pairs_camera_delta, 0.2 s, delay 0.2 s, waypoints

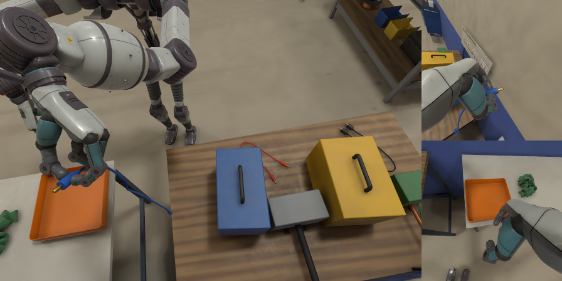R -701 -72 1065, 43 16 89, -31 95 -2, 30, tips 24 23 134, 24 93 136, 9 54 93. L -249 75 416, -19 95 23, -98 -21 3, 2, tips 24 -42 133, 27 -71 136, 9 -57 78. Base. Camera 1148, -6 -47 -88

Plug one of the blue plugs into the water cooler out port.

R: position x=+0 y=+0 z=-1 | L: position x=+28 y=+1 z=-6 rotation rx=+0.5 ry=-0.3 rz=-0.7 grip=-2 thumb thumb_x=+4 thumb_y=-20 thumb_z=-10 index index_x=+3 index_y=+18 index_z=-11 middle middle_x=+0 middle_y=+0 middle_z=+0
